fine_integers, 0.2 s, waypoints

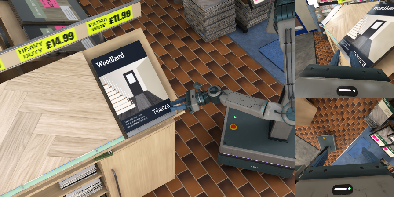R 353 -529 1421, 0 0 -100, 0 -100 0, 110. L 507 532 1007, 90 30 -31, 25 -95 -18, 31. Camera 265 1579 2372, 21 -60 -77, -96 -27 -5
35279,-52938,142120,31415,-1,-34,11000,50674,53178,100665,-23244,-1485,-16268,3076

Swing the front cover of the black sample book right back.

35297,-52958,142106,31417,-1,-17,11000,51324,51337,99468,-21986,-1464,-16137,3076
